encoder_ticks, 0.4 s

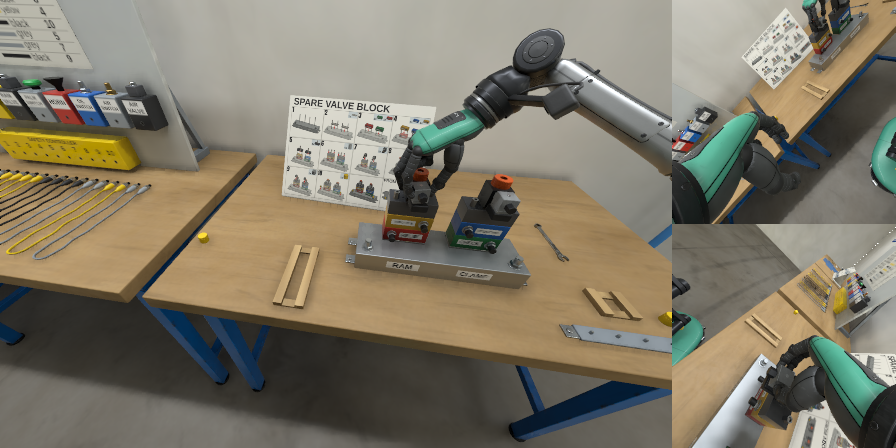R joints 97 57 -65 89 115 -85 -46, 529 -212 203, 0 1 -100, 15 99 0, 21, tips 14 30 123, 23 67 125, 6 67 125, -10 43 56, -22 42 51. L joints 99 124 -41 134 133 -84 -8, 267 330 302, -1 0 -100, -86 50 1, 55, tips 15 -12 124, 24 -81 125, 6 -82 126, -9 -40 66, -22 -39 59. Torso joints 177. Base. Camera 181 -10 429, 76 -10 -65, -11 -99 2
3149,2699,1309,3065,3355,1076,1520,21,14,30,123,23,67,125,6,67,125,-10,43,56,-22,42,51,3173,3463,1587,3577,3565,1096,1960,55,15,-12,124,24,-81,125,6,-82,126,-9,-40,66,-22,-39,59,177,0,0,2048

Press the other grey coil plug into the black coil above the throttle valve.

3148,2700,1313,3066,3353,1074,1521,7,19,64,108,21,49,119,5,50,117,-11,42,56,-21,42,51,3174,3463,1589,3576,3567,1094,1961,55,15,-11,124,24,-81,125,6,-82,125,-9,-40,65,-22,-39,59,176,0,0,2048
